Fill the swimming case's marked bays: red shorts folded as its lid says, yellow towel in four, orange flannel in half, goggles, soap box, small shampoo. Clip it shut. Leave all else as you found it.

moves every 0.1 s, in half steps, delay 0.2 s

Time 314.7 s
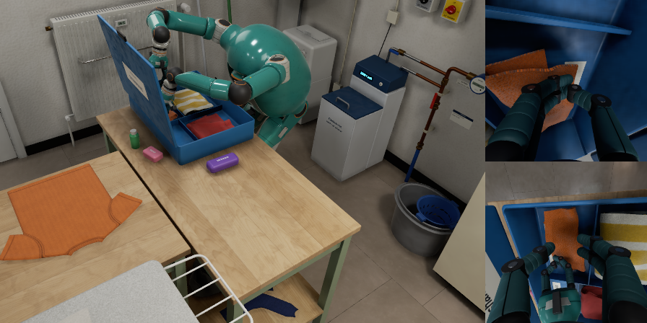C540 R414752682483598488580521556033t500474646i512524647m488525647e410706761 L418775653458591503427469439000t500497641i512502643m488503644e508719617

L502480498500502498500t500479485
L505480495497510494500t500486490i500509494m500511493
L509486494496520489500t500500499i500499500m500499499
L511488494495524485500t500516504i500486504m500484503
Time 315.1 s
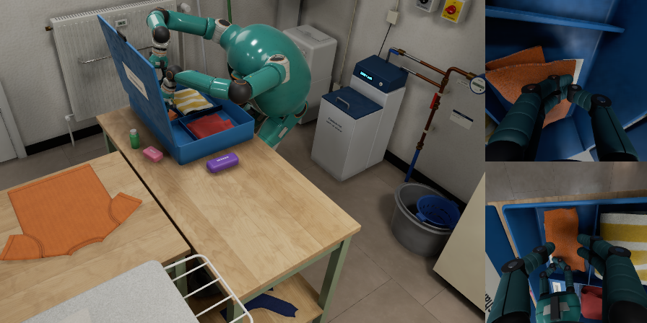C540 R414752682483598488580521556033t500474646i512524647m488525647e410706761 L418772652460592503425469442000t500498641i512502643m488503644e508718617

L511490494493524485500t500511504i500491503m500489503
L509492494493524485500t500518504i500485503m500483503
L509494494493524485500t500513505i500490503m500490503
L511494494495524485500t500520505i500484503m500483503
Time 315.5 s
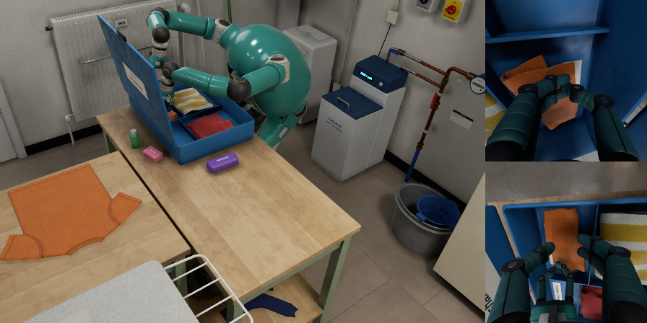C540 R414752682483598488580521556033t500474646i512524647m488525647e410706761 L421770651471596505413476457000t500501641i512497644m488498644e506716619

L511494494493524483500t500506501i500495501m500495501
L511492492493524485500t500509500i500491500m500491500
L509492492493524485500t500503500i500497500m500496500
L509494494493522485500t500508500i500492500m500492500
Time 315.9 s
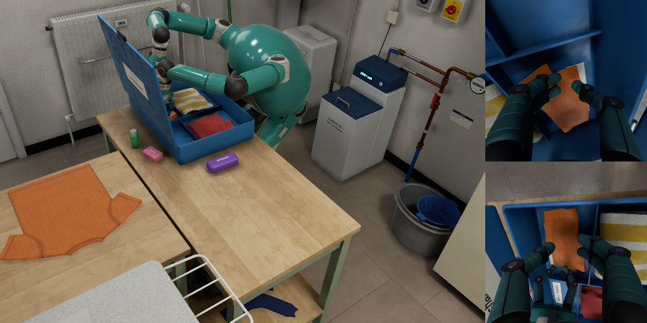C540 R414752682483598488580521556033t500474646i512524647m488525647e410706761 L423769650484599505404485475018t500518645i512483647m488483647e503715622

L509492494493522485500t500503500i500496500m500496500
L509492494493524485500t500507500i500492500m500493500
L509492496495522485500
L506496499496514491500m500496500
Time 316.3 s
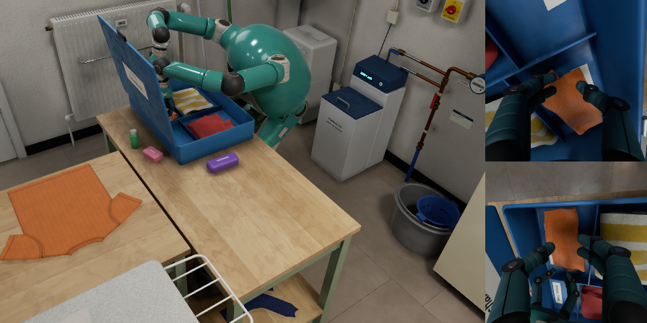C540 R414752682483598488580521556033t500474646i512524647m488525647e410706761 L426767648495600502400495492032t500525646i512476647m488476647e500714625

hold
hold
hold
R501498504 L502500502500516500500
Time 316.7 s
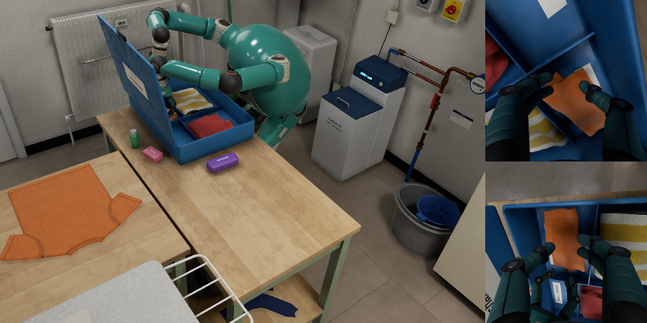C540 R414752682483598488580521556033t500474646i512524647m488525647e410706761 L427766648500600500400500499039t500529646i512472647m488473647e498713626

R501494508i500501500 L504498501500532500500
R504492509 L504498501500538500500
R506492509498500502500t500499500m500501500 L504496501500538500500
R506492509 L506496501500538500500
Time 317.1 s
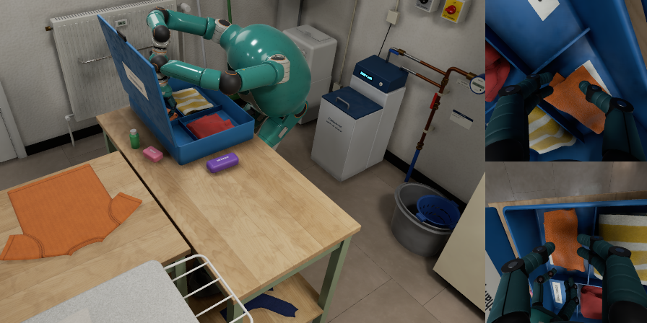C540 R415751683483598488580521556033t500474646i512525647m488525647e410705762 L427766648500600500402499517040t500529646i512472647m488472647e499714626

R504492511i500501500 L506498501500538500500
R504492511 L505498503500540500500
R504490511t500499500m500501500 L505498503500540500500
R504490511 L504498501500538500500
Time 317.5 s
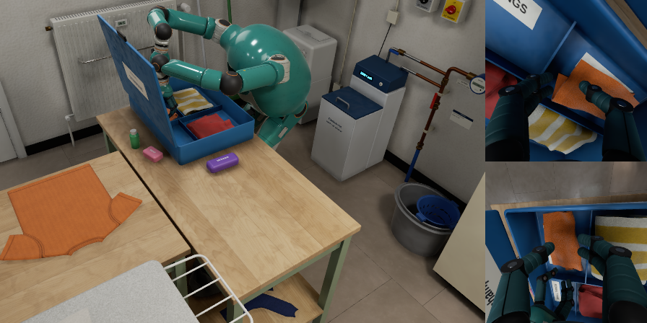C540 R416749685482597488580522555035t500473646i512526647m488525647e409704764 L428765649500600501411499545040t500529646i512472647m488472647e499714625

R504492511 L502498502500538500500
R504492511500500502500 L503498504500538500500e504494499
R504492513t500499500i500501500m500501500 L505498503500538500500
R504492513 L505496503500538500500
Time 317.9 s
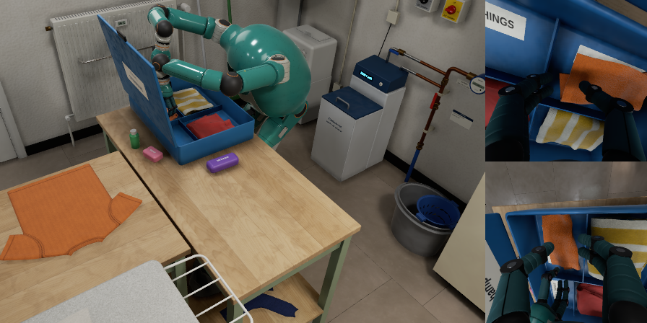C540 R417747688481597487580523555036t500472646i512526647m488526647e409703766 L429765649500600501430499571040t500529646i512472647m488472647e500714625

R504494513498500500500 L505498503500540500500
R502494512 L505498503500540500500
R502492512i500501500m500501500 L504498501500538500500
R504492511 L504498501500538500500
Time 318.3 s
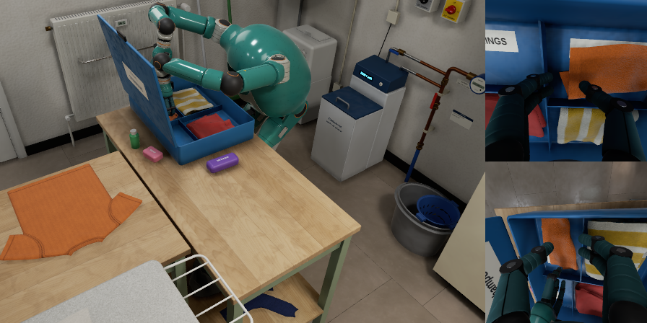C540 R417746691480597486580524555038t500472646i512527647m488527647e409703769 L430764650500600501454499589040t500529646i512472647m488472647e500714624

R504492511 L504498501500538500500
R504494509 L502498502500536500500
R505496505 L502500500500536500500
R505498503 L500500500500534500500
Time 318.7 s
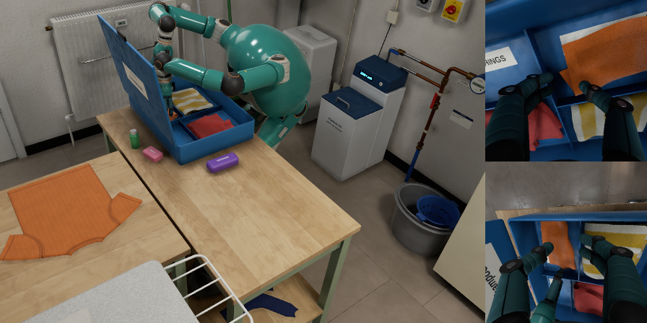C540 R418744693480597486580524555039t500472646i512528647m488528647e409702771 L431764650500600501480499598040t500529646i512472647m488472647e501714624

R505498503 L500500500500534500500
R505498505 L498500500500534500500
R503496506 L500500500500536500500
R503496504 L500502500500534500500
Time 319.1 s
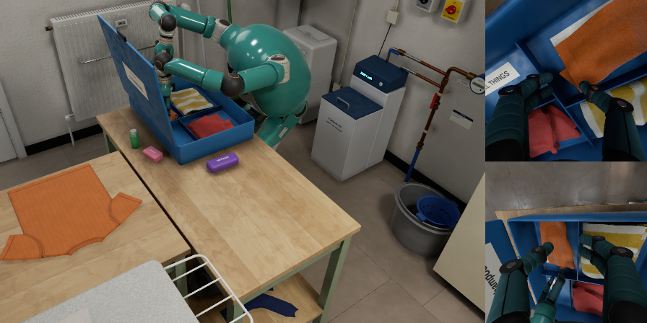C540 R419744694480597487580524555039t500472646i512528647m488528647e409702772 L431764650500600501502499600040t500529646i512472647m488472647e500715624

R503496504 L500502500500534500500
R505496503 L500502500500536500500
R503496506 L500500500500534500500
R503496506 L500500500500534500500
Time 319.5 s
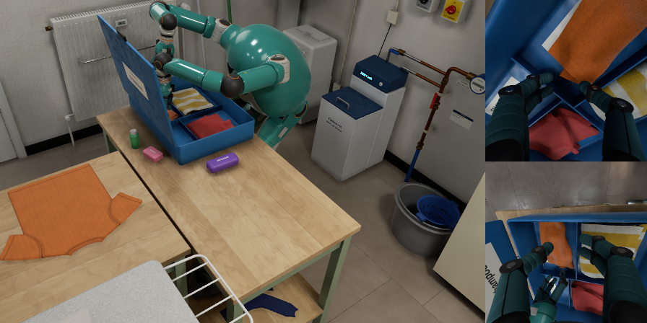C540 R420743695480597487580524555039t500472646i512528647m488528647e409701772 L431764650500600501532499595040t500529646i512472647m488472647e500716624

R503498506 L498500500500534500500
R505498505 L498502500500536500500
R505498505 L500502500500536500500
R503496504 L500500500500534500500
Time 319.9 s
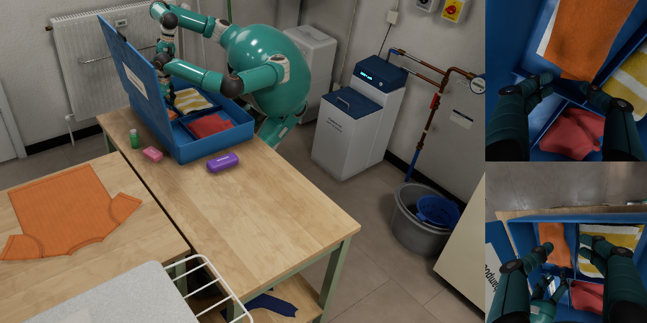C540 R421742696480597487580524555039t500472646i512528647m488528647e409701773 L431765650500600501555499583040t500529646i512472647m488472647e500717624

R503496504 L498500498500534502500
L493504497500536502500e498498500
L491508497500536500500
L491508497498534500500
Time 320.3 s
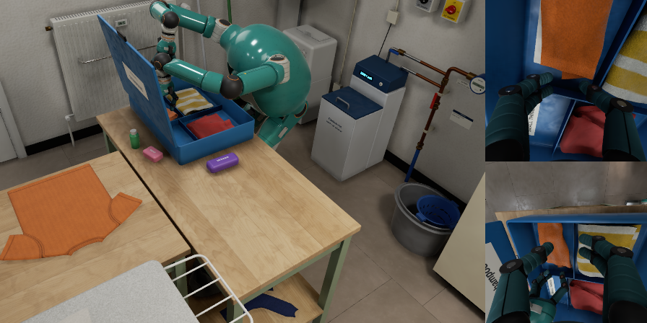C540 R421742696480597487580524555039t500472646i512528647m488528647e409701774 L430765650500600501573500569040t500529646i512472647m488472647e500717624

L491508496498534500500m500499500
R502500502 L491508496500536500500
L491510496500536500500
L491510496500534500500
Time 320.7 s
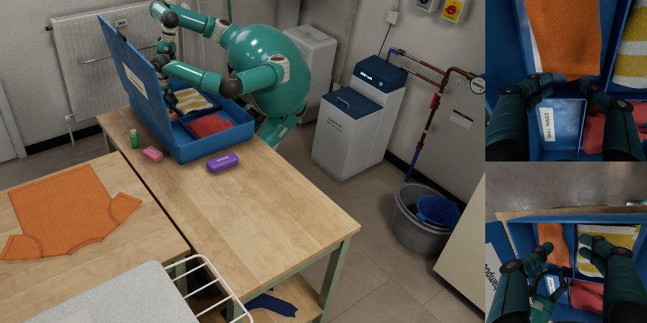C540 R422742697480597487580524555039t500472646i512528647m488528647e409700774 L428767649500600500588500547040t500529646i512472647m488472647e498718625

L489510496500534500500
L489510496500534500500
L489510498500532500500
L494506499500522500500
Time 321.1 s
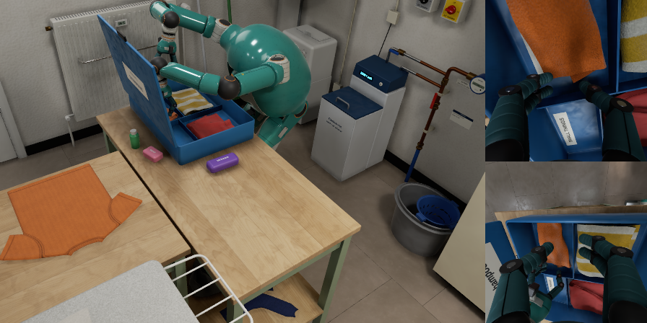C540 R422742697480597487580524555039t500472646i512528647m488528647e409700774 L426769648500600500597500523040t500529646i512472647m488472647e497720626

hold
hold
L498506500m500501500
L496514501t500499500i500501500
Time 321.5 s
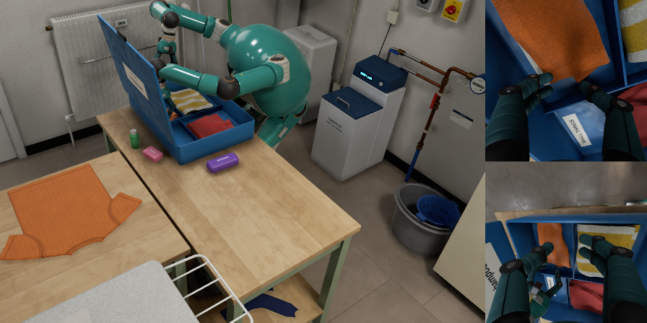C540 R422742697480597487580524555039t500472646i512528647m488528647e409700774 L425770648500600500599500513040t500529646i512472647m488472647e496720626

L496518501m500502500
L498516500m500501500
L498514500t500496499i500504499m500504499
L498514502t500499500i500501500m500501500
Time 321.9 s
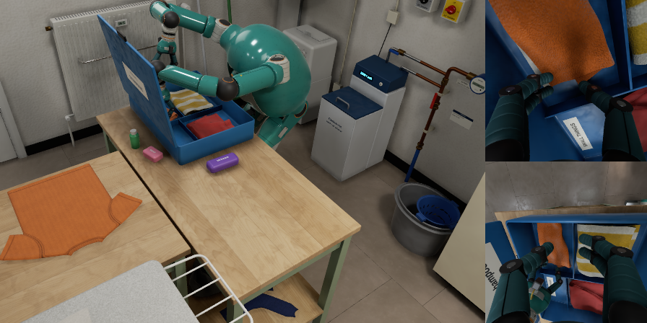C540 R422742697480597487580524555039t500472646i512528647m488528647e409700774 L424773648500600500599500514038t500528646i512473647m488473647e496722627

hold
hold
hold
hold
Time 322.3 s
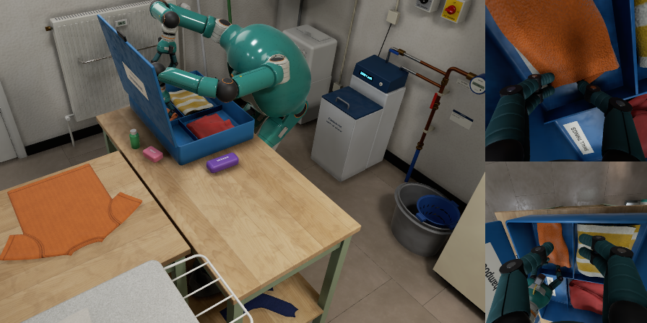C540 R422742697480597487580524555039t500472646i512528647m488528647e409700774 L424774648500600500599500514035t500527646i512474647m488474647e496723627

L500502500
L500504500
hold
hold
L500504500
hold
hold
L500506500
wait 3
L498504498t500494498i500504499m500505499
Lt500487496i500510498m500510498
L498506498t500477492i500517495m500517495
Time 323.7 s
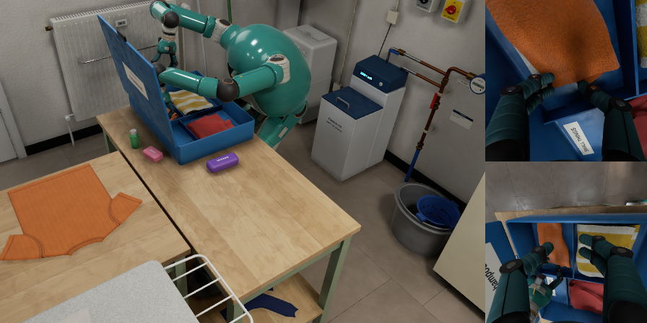C540 R422742697480597487580524555039t500472646i512528647m488528647e409700774 L424775648500600500599500514030t500524645i512476646m488477646e496723627

L498504500t500473487i500522492m500522492
L496502501t500479490i500518493m500518493
L496502499t500491497i500510497m500510497
Lt500496500i500508499m500503501
